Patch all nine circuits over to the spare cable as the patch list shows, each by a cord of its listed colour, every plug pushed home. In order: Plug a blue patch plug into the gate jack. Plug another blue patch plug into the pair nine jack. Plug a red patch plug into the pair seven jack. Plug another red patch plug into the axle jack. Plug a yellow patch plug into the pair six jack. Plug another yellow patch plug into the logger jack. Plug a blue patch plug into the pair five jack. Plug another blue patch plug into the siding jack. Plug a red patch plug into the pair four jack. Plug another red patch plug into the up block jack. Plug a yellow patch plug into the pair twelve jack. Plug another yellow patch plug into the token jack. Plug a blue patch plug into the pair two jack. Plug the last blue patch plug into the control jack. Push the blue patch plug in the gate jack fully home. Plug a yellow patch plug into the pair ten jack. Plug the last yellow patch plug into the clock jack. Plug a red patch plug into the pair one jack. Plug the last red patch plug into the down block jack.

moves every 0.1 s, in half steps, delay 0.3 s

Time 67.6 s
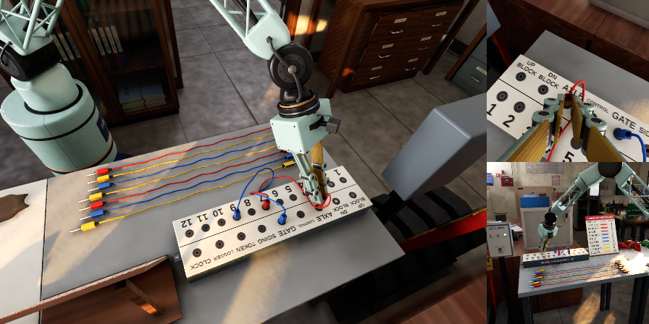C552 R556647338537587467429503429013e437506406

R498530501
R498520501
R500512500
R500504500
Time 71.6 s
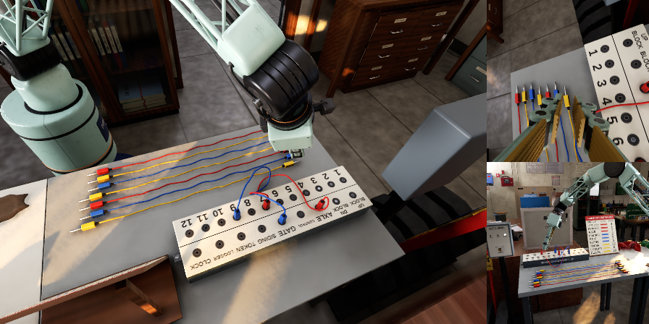C552 R544634367533583544510543410019e426505388

R496532515500492461500
R496534515496494462500
R495532513493498461500
R497534514488500462500
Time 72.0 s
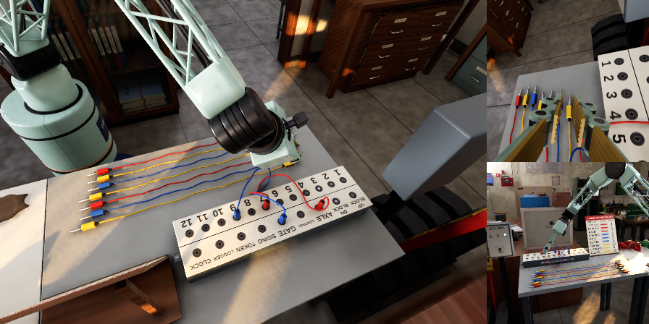C552 R543641371549571550530540414019e424506383

R497534517485502464500
R495534518483504468500
R495536518481504472500
R497538521480506478500
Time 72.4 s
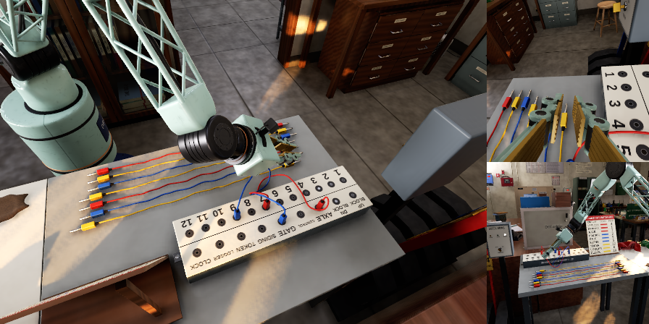C552 R542647374567559546540524411019e424506382

R500546522484506484500
R500546522490504490500
R502540518
R503526515
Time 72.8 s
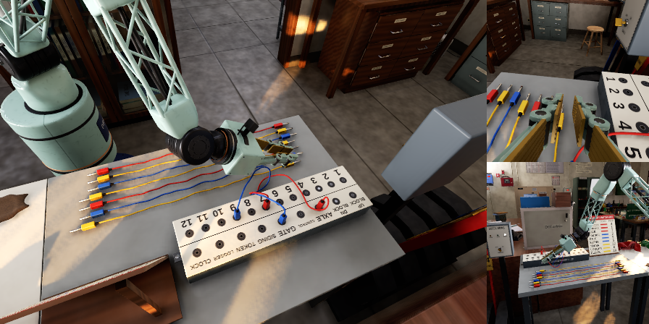C552 R541655379578552536539505408019e428509383

R502514506
hold
hold
hold
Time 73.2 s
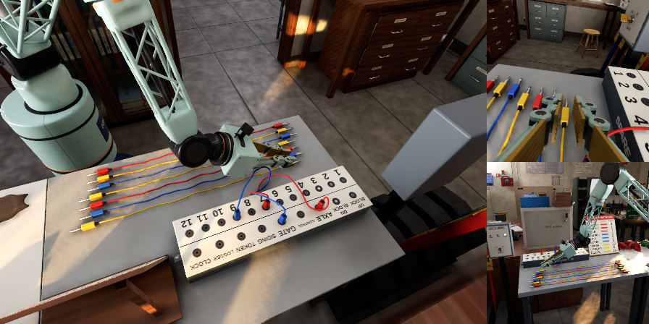C552 R542661381579550534539502408019e432513382

R500510500
R498520501
R498528501
R498528501
